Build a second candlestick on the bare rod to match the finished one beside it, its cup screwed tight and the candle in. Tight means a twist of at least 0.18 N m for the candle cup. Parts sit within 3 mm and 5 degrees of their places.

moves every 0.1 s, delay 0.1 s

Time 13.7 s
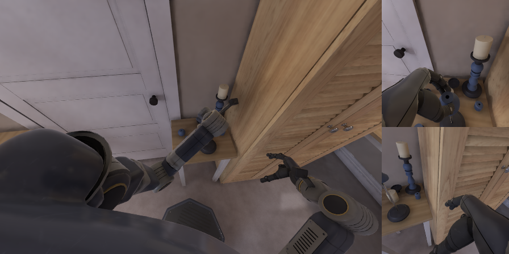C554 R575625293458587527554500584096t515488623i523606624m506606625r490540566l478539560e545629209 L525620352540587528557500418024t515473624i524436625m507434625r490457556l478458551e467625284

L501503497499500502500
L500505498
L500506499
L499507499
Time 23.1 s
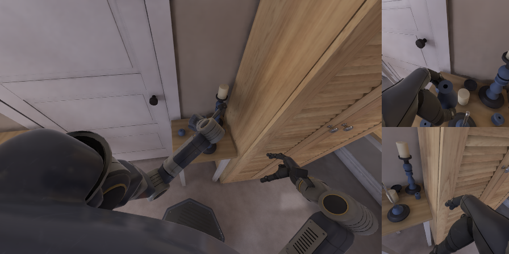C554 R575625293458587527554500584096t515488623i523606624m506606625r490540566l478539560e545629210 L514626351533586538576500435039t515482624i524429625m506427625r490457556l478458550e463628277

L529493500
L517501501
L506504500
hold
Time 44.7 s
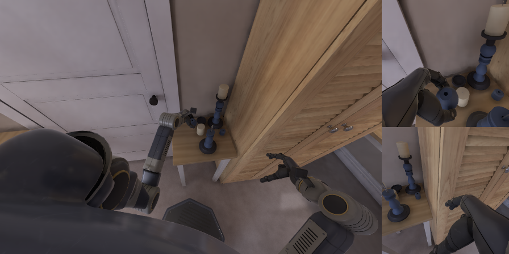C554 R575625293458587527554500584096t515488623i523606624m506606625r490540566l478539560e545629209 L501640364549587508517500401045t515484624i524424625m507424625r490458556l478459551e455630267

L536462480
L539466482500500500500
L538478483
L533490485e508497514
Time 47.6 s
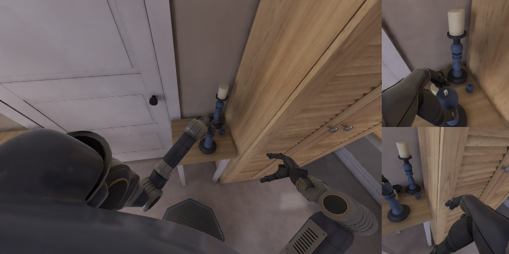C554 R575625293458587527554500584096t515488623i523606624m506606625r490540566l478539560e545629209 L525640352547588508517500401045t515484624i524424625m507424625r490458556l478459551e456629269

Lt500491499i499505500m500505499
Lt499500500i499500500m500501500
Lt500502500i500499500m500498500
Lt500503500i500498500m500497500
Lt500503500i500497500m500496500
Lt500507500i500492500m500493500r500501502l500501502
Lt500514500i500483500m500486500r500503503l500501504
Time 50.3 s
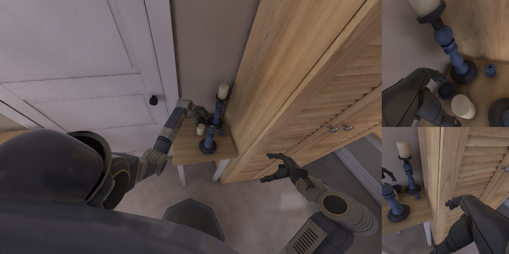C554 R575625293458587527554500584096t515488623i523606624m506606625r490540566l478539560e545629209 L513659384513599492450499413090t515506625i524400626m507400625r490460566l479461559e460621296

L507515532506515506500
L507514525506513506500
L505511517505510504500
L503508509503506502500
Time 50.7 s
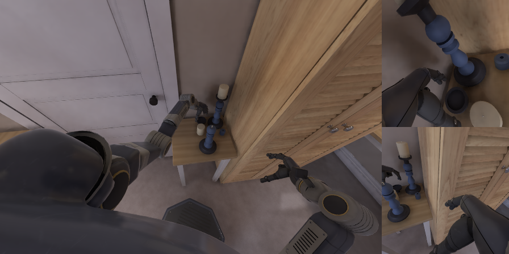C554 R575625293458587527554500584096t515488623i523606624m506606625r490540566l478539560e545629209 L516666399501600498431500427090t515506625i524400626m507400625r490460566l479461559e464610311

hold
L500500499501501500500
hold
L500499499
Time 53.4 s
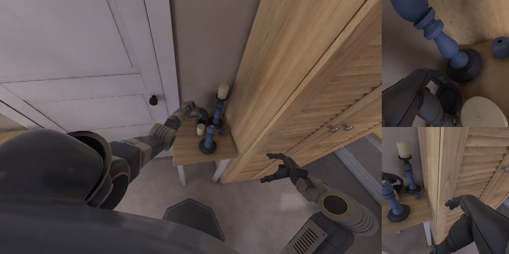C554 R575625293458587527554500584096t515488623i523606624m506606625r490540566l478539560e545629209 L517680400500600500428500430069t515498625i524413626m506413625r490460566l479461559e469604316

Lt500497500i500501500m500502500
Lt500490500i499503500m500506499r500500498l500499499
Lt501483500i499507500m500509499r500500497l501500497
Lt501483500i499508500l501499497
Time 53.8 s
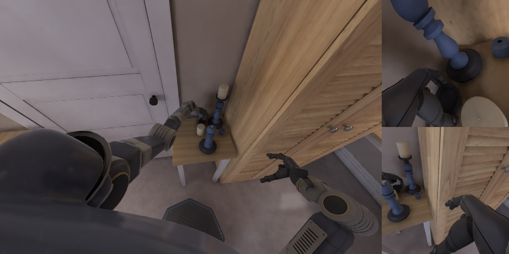C554 R575625293458587527554500584096t515488623i523606624m506606625r490540566l478539560e545629209 L517680400500600500428500430067t515496625i524414626m506414625r490460565l478461559e469604316

Lt500482500i499510500m500510499r500500497
Lt500482499i499510499r500500497l501499498
Ll500500498
L499498498r500500497l500500498
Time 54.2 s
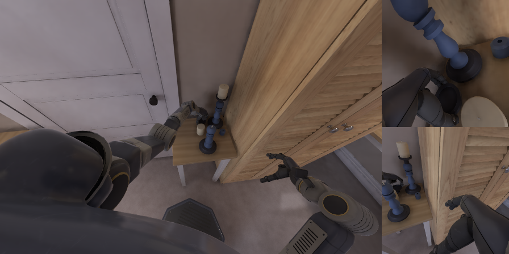C554 R575625293458587527554500584096t515488623i523606624m506606625r490540566l478539560e545629209 L517680400500600500428500430065t515496625i524416626m506415625r490460561l479460555e469604316

hold
Lr500499497l500499498
hold
L500498499
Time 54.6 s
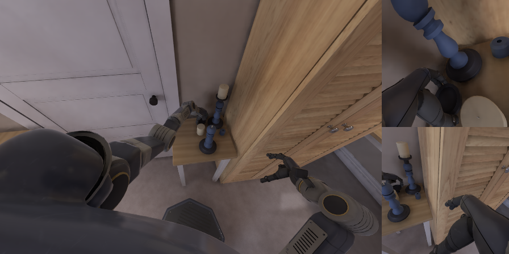C554 R575625293458587527554500584096t515488623i523606624m506606625r490540566l478539560e545629209 L517680400500600500428500430065t515496624i524416625m506415625r491459558l479460553e469605315

L500493499r499499499l500499499
L500486499
L499473497
L500458492i500508500r500499499l500500499
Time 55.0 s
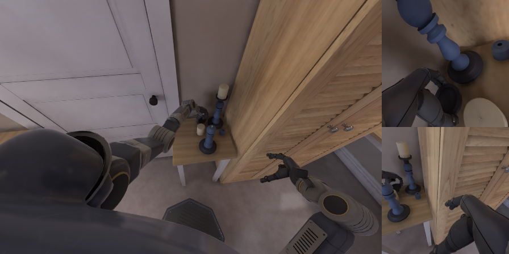C554 R575625293458587527554500584096t515488623i523606624m506606625r490540566l478539560e545629209 L517676400500600500428500430065t515496624i524416625m506415625r490459557l478458552e468606314

L501449487
L501447482e489510491
L502448477
L503450471
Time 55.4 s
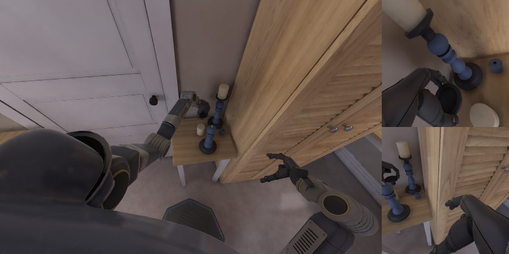C554 R575625293458587527554500584096t515488623i523606624m506606625r490540566l478539560e545629209 L517655394500600501429501430065t515496624i524416626m506415625r490458556l478459551e463612309

L503454467
L503457464
L505459462
L508460459
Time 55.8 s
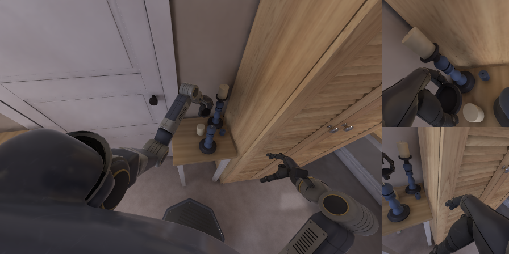C554 R575625293458587527554500584096t515488623i523606624m506606625r490540566l478539560e545629209 L519635380500600501429501430065t515496624i524416626m506415625r490458556l478459551e461616304

L509462458
L510466456
L510474457
L509484459
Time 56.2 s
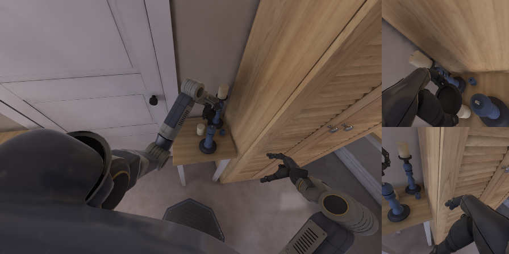C554 R575625293458587527554500584096t515488623i523606624m506606625r490540566l478539560e545629209 L523620362501600501429501430065t515496624i524416626m506415625r490458556l478459551e462618301

L507494469
L504502484
L502505495
L500503499t502482499i499509499r500499500
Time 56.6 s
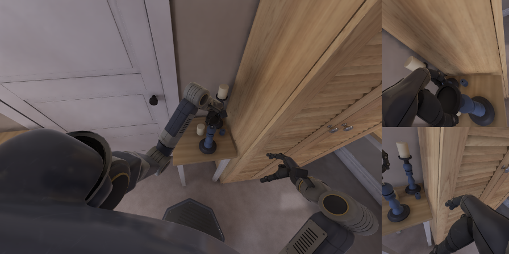C554 R575625293458587527554500584096t515488623i523606624m506606625r490540566l478539560e545629209 L525618352500600501429501430065t515496624i524416626m506415625r490458556l478459551e463620298

hold
hold
hold
L501501499500500501500
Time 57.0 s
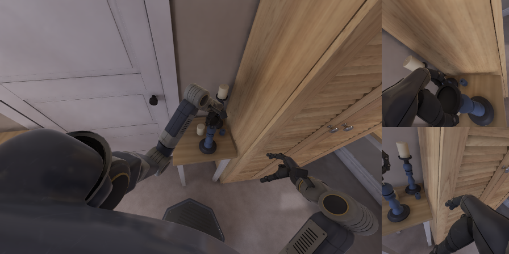C554 R575625293458587527554500584096t515488623i523606624m506606625r490540566l478539560e545629209 L526619352500600500428500430065t516496624i524416625m506415625r490457556l478459551e463620297

L503504498
L503506498
L501507499501500500500
L500506499
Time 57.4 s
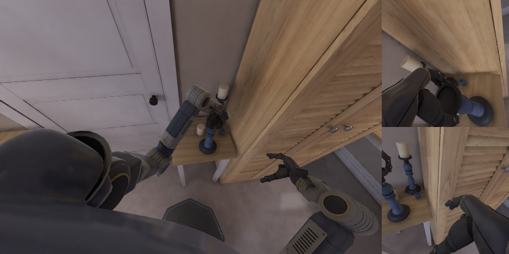C554 R575625293458587527554500584096t515488623i523606624m506606625r490540566l478539560e545629209 L527621351499600500429500430065t516496624i524416625m506415625r490457556l478459551e463620297

L500505499
L500504499
L500504499
hold
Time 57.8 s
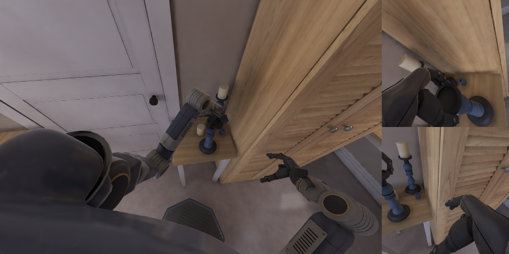C554 R575625293458587527554500584096t515488623i523606624m506606625r490540566l478539560e545629209 L527623351499600501429500430065t516496624i524416625m506415625r490457556l478459551e463621295

hold
L500501498500508500500
L500501498500518500500t500484500i499507500m500507499
L500501498499531500500t501485500i499506500
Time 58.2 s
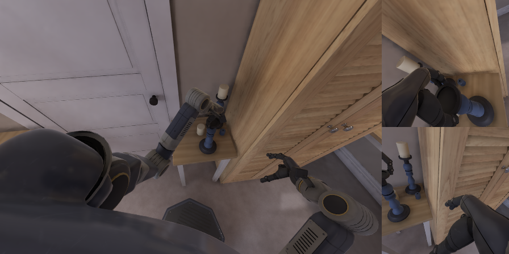C554 R575625293458587527554500584096t515488623i523606624m506606625r490540566l478539560e545629209 L527624352499600501423500436065t515496624i524416625m506416625r490457556l478459551e463622295

L500501497499543500500m500506499
L499501498500549500500t501486500
L499500498500550500500
L499500498500550500500i500505500
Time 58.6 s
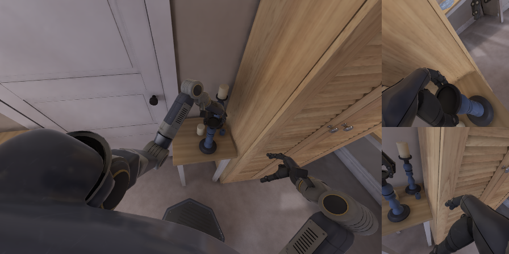C554 R575625293458587527554500584096t515488623i523606624m506606625r490540566l478539560e545629209 L527624351499600501400500494066t515496624i524416625m506416625r490457556l478459551e461617303

L499500499500551500500t501487500m501505499
L499500499499550500500t500487500
L499500498499546500500e510467528
L499500498500529499500e505478518
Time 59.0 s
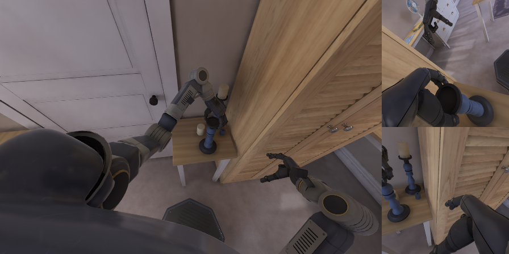C554 R575625293458587527554500584096t515488623i523606624m506606625r490540566l478539560e545629209 L526624351500600501423500564066t516497624i524416625m506416625r490457556l478459551e464606316

hold
L500500499500501500500
hold
hold
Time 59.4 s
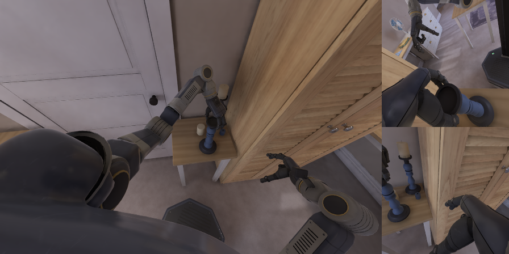C554 R575625293458587527554500584096t515488623i523606624m506606625r490540566l478539560e545629209 L526624351501600501435500576066t515497624i524416625m506416625r490457556l478459551e465600320

Lt500490500i499504500m500504500
L500500499500499500500t500497500i500501500m500501500e496499502
L500500498500497500500t500501500i500499500m500499500e493499502
L500500499500494500500t500502500i500498500m500498500e493501500
L500500499500487500500t500503500i500496500m500496500e492507496
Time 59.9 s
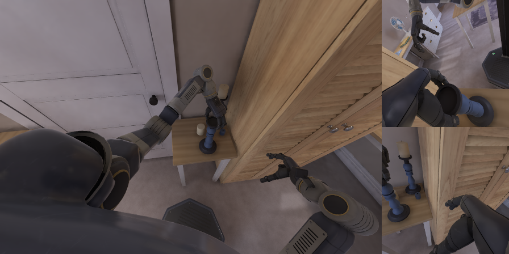C554 R575625293458587527554500584096t515488623i523606624m506606625r490540566l478539560e545629209 L526624350501600501434500575068t515498624i524416625m506415625r490457556l478459551e464600321

L500500499500479500500t500503500i500495500m500495500
L500499500500465500500t500504500i500492500m500493500r500502503l500500503
L500499499500452500500t500501500m500494500r500503504l500501503
L499499499500446500500t500499500r500502506l501502506
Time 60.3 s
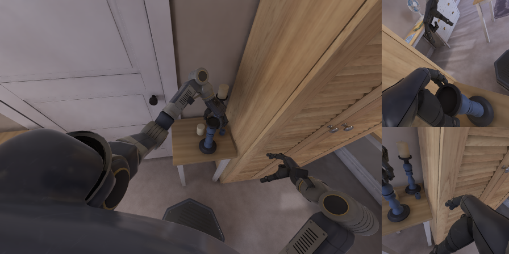C554 R575625293458587527554500584096t515488623i523606624m506606625r490540566l478539560e545629209 L527624351500600501413500549078t515502624i524410625m506409625r490458557l478459551e459606316

L499498499500445500500l500501504
L500498499500445500500r500500502
L501499499500445500500r500500502l500500502
L501499499500446500500r500500502e513512478
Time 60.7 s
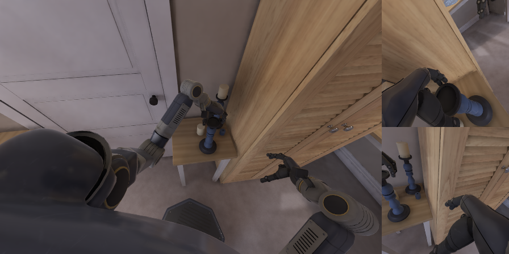C554 R575625293458587527554500584096t515488623i523606624m506606625r490540566l478539560e545629209 L526624351499600500405500469080t515501624i524406625m506406625r490460562l478460557e457618303

L500499499501446500500r500500502e517506485
L500500499500445501500r500500502l501500501
L500500499500445501500r500500502
L501500500500445501500
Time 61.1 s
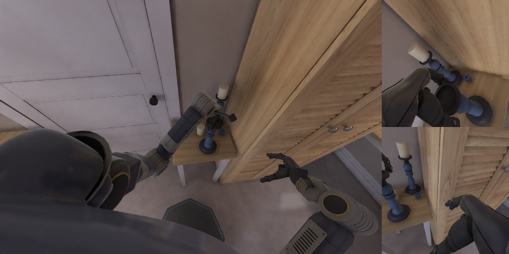C554 R575625293458587527554500584096t515488623i523606624m506606625r490540566l478539560e545629209 L526624351500600499459500409080t515501624i524406625m506406625r490460565l478460558e463621296

L500499500500449501500l500501501
L500499499501468501500
hold
hold
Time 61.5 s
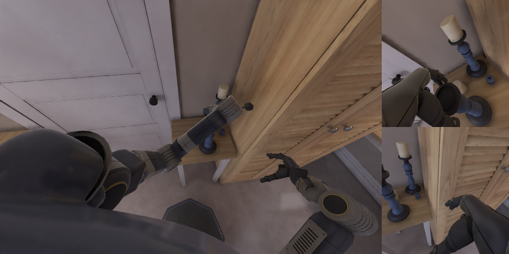C554 R575625293458587527554500584096t515488623i523606624m506606625r490540566l478539560e544629209 L526623351500600501526500403080t515501624i524406625m506406625r490460566l479461560e474617298

hold
hold
hold
L500501500
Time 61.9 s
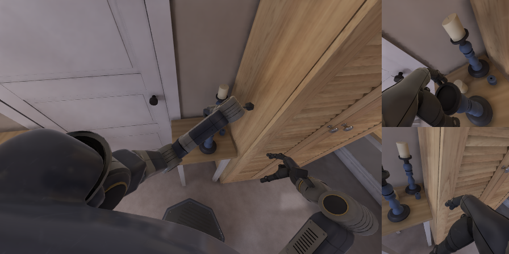C554 R575625293458587527554500584096t515488623i523606624m506606625r490540566l478539560e545629209 L526623351500600501527501404080t515501624i524406625m506406625r490460566l479461560e475617299

hold
hold
hold
Lt500493500i499505500m500505500
L498500499
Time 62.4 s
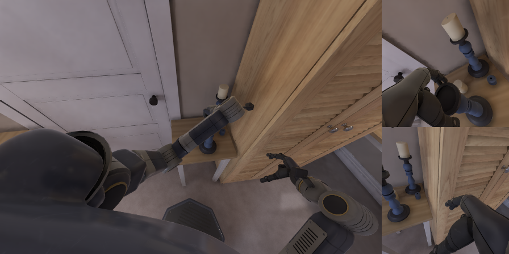C554 R575625293458587527554500584096t515488623i523606624m506606625r490540566l478539560e545629209 L526624351500600500527500404080t515501624i524406625m506406625r490460566l479461560e475617299

L498500499500501500500t500493500i500505500m500505500
L499499500500502500500t500493500i500505500m500505500
L500499499500503500500i500505500m500505500
L500499499500505499500t500496500i500501500m500501500
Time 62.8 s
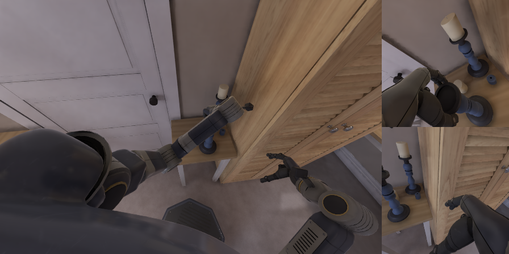C554 R575625293458587527554500584096t515488623i523606624m506606625r490540566l478539560e545629209 L526624352499600500525500403068t515494624i524412625m506411625r490460566l479461560e474617299

L500499499500512499500t500491500i500503500m500503500r500500498l500499498
L499499499500522500500t501487500i500505500m500505500r500500497l501500497
L499500499500536500500t501487500l501500497
L499500499500548500500t501486500i499507501m500507500r500500497l501500497
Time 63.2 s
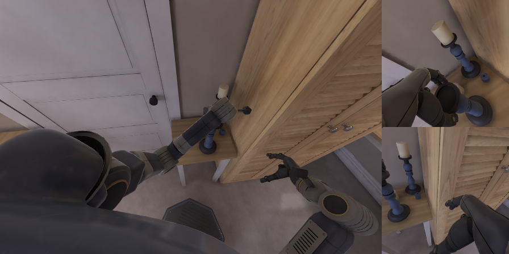C554 R575625293458587527554500584096t515488623i523606624m506606625r490540566l478539560e545629209 L526624351500600500507500400067t515493624i524412625m506411625r490460564l479461558e471619297

L499500499500554500500i499507500m500507499r500500497e473506498
L499500499500555500500r500500497l500500498
L499501500500554500500r500500497l500500498
L500500500500554500500
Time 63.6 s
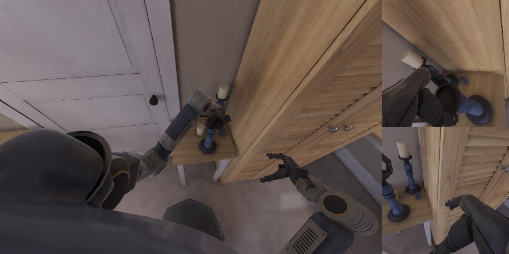C554 R575625293458587527554500584096t515488623i523606624m506606625r490540566l478539560e545629209 L526624351499600500428500431066t515493624i524413625m506412625r490460561l479461555e460621297

L500500500499555500500t500486499i500505500r500499497l500499498
L500500500499555499500
L500500500499555499500
L501500500500555500500t499485499m501504500r499499499l500499499
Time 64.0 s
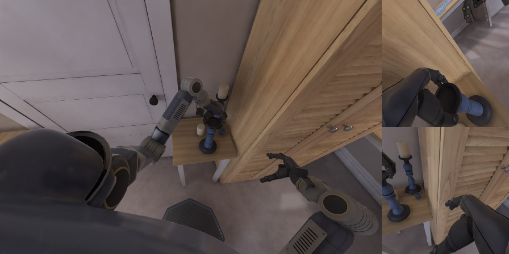C554 R575625293458587527554500584096t515488623i523606624m506606625r490540566l478539560e545629210 L526624351500600500400500496066t516494624i524413625m506413625r490459558l479460553e458615307

L501500499500555500500
L501500499500551500500
L501500499499532500500t497486500m500505500r500499499l500499499
L501500498499512501500
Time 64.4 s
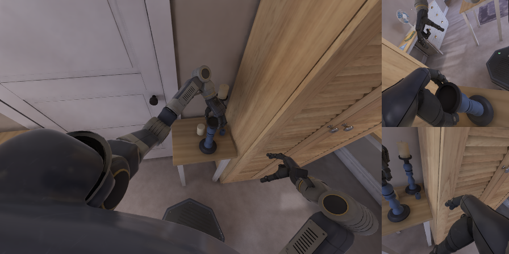C554 R575625293458587527554500584096t515488623i523606624m506606625r490540566l478539560e545629209 L526624351501600501428500569066t517493624i524413625m507412625r490458557l478459552e463601320

L500500498500502501500
hold
Lt498489499i499504500m500504499
Lt499497500i500501500m500501500
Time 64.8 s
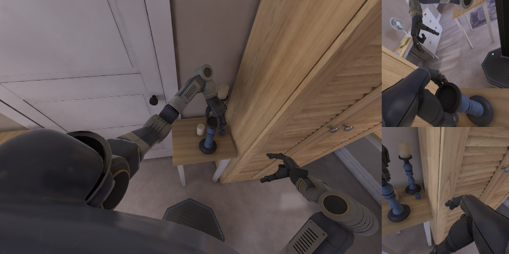C554 R575625293458587527554500584096t515488623i523606624m506606625r490540566l478539560e545629209 L526624351501600500435500576066t516494624i524413625m507412625r490458556l478458551e464599322

L501500498500499501500t500501500i500499500m500499500
L501500498500497501500t500502500i500498500m500498500
L501500498500494501500t500503500i500496500m500496500
L500500498500487501500t500503500i500495500m500495500
L499499498500479500500t499504500i500495500m500496500r500500503l500502504
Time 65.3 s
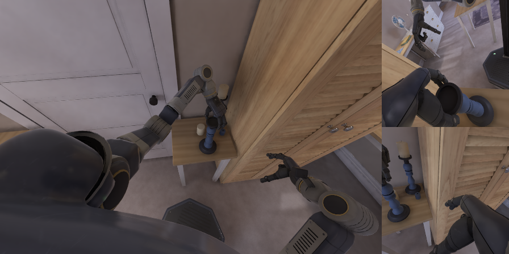C554 R575625293458587527554500584096t515488623i523606624m506606625r490540566l478539560e545629209 L526624351500600500431500573072t516497624i525411625m507410625r490458556l478458551e464600321

L499499498500465500500i499497500r500501504l500501503
L498500499500452500500r500502507l501502506
L499500499500446500500t499500500l500500503
L500499500500445500500r500501505l500500503
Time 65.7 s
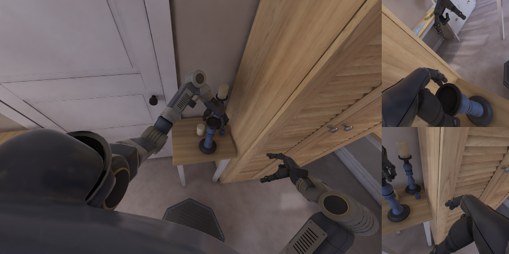C554 R575625293458587527554500584096t515488623i523606624m506606625r490540566l478539560e545629209 L526624351500600500408500540080t516501624i524406625m507406625r490459560l478460554e459610312

L500499499500445500500r500500502l500500502
L500499498500445500500r500500502l501501503
L501500498500446500500l501501502
L501500499500446501500
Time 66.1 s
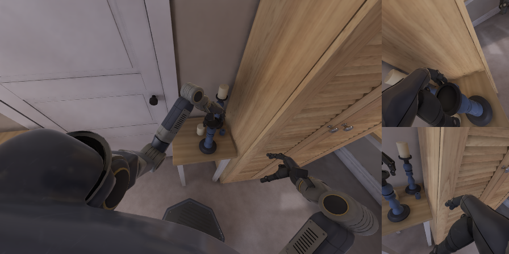C554 R575625293458587527554500584096t515488623i523606624m506606625r490540566l478539560e545629209 L526624351500600499414500449080t515501624i524406625m507406625r490460565l478460559e458620299

L500500499500445501500
L500500499501445501500e522494505
L501500499501446501500
L501499499500449501500
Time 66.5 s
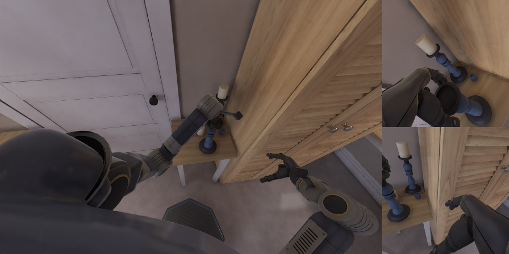C554 R575625293458587527554500584096t515488623i523606624m506606625r490540566l478539560e545629209 L526624351501600499469500405080t515501624i524406625m507406625r490460566l479461560e465620296

L500499499500468501500
L500499499500488501500
L499499499500498501500
hold
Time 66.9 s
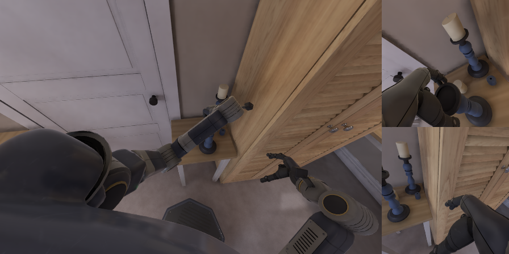C554 R575625293458587527554500584096t515488623i523606624m506606625r490540566l478539560e544629209 L526624351501600501527500404080t515501624i524406625m507406625r490460566l479461560e474617299

hold
hold
Lt500494500i500506500m500505500
L499500499500501500500
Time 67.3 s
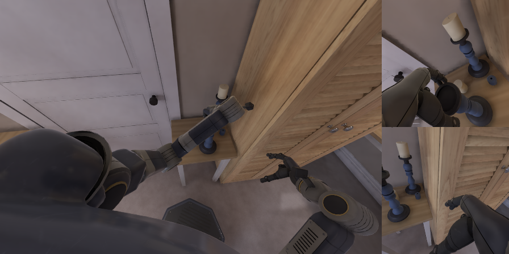C554 R575625293458587527554500584096t515488623i523606624m506606625r490540566l478539560e545629209 L526624351500600500527500404080t515501624i524406625m507406625r490460566l479461560e474616299

L499500499500502500500t500494500i500505500m500505500
L499500499500502500500t500494500i500506500m500505500
L499499499500503500500t500494500i500501500m499500500
L499499499500505500500t500498500i500501500m500501500
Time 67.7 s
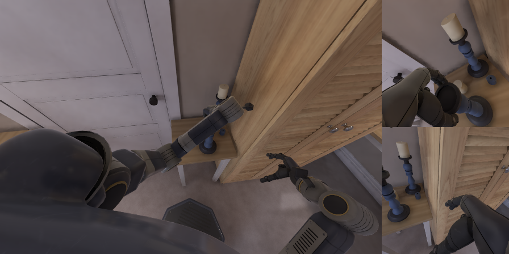C554 R575625293458587527554500584096t515488623i523606624m506606625r490540566l478539560e545629209 L526624351500600500525500403068t515494624i524412625m507411625r490460566l479461560e474617299

L499500499500512500500t500494500i500503500m500503499r500500499l500500499
L499500499500522500500t500490500i500506500m500506499r500500497l500500497
L499500498499536500500t500488500i499507500m500506499
L499500498499548500500m500506500r500500497l501500497
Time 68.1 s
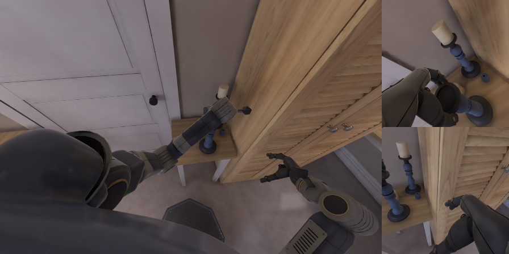C554 R575625293458587527554500584096t515488623i523606624m506606625r490540566l478539560e545629209 L526624351499600500499500400066t515493624i524412625m506411625r490460564l479461558e470618298

L499500499500553499500t500488500i499508500m500507500r500500497l501499498
L500500499500555499500l501499498e477501503
L500500499500555500500r500500497l500500498e482495512
L500500500500555500500e488490519
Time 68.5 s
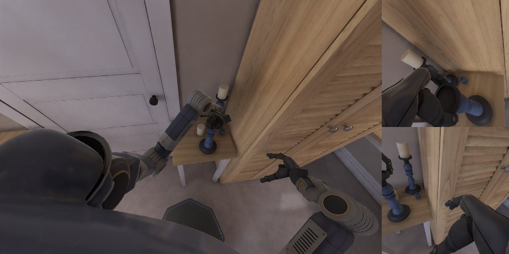C554 R575625293458587527554500584096t515488623i523606624m506606625r490540566l478539560e545629209 L526624351499600500428499431066t515493624i523413625m506412625r490460561l479460555e460621297

L500500500500554499500r500499497l500500498
L500500499499554499500
L500500499499555500500
L500501500500555500500i500505500r500499498l500499499
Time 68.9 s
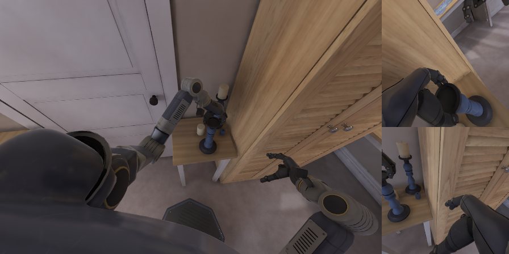C554 R575625293458587527554500584096t515488623i523606624m506606625r490540566l478539560e545629209 L526624351500600500400500506066t515494624i523414625m506413625r490459558l479460553e457615307

L501501500500555500500
L501500499500551500500t498486499l500499499
L501500499499532500500t497486499r499499499l500499499
hold
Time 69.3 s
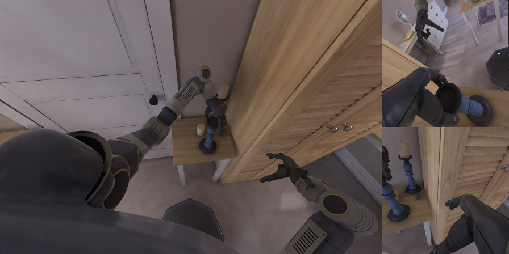C554 R575625293458587527554500584096t515488623i523606624m506606625r490540566l478539560e545629209 L526624351500600500432500573066t517494624i524414625m506413625r490459556l478459552e463601320

L501500499500502500500
hold
L501500499
Lt498490500i500504500m500503500r500499500
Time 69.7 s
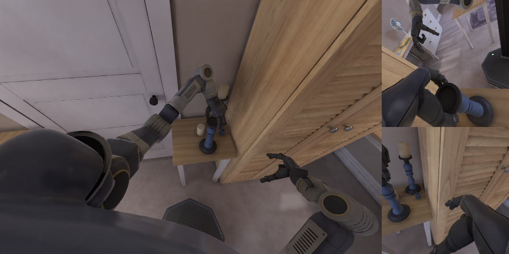C554 R575625293458587527554500584096t515488623i523606624m506606625r490540566l478539560e545629209 L526624351501600500435501576066t516494624i524414625m507413625r490458556l478458551e464598322

Lt499497500i500501500m500501500
L501500499500499501500t500501500i500499500m500499500r500501500
L501500499500497501500t500502500i500498500m500498500r500501500
L501500499501494501500t499503500i500496500m500497500
L500500499500487500500t499504500i500495500m500495500
L499500498500478500500t499505500i499494500m500495500r500500503l500502504
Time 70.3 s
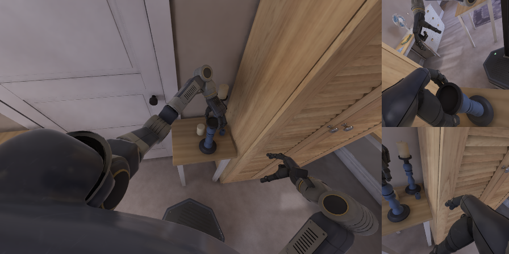C554 R575625293458587527554500584096t515488623i523606624m506606625r490540566l478539560e545629209 L526624351500600500432500573071t517497624i524411625m507411625r490458556l478458551e463599321

L498500498500464500500t499503500r500501503l500501503
L498499499500452500500t499501500r500501507l501502506
L498499499500447500500l501501504
L499499499500446500500t500499500l500500503
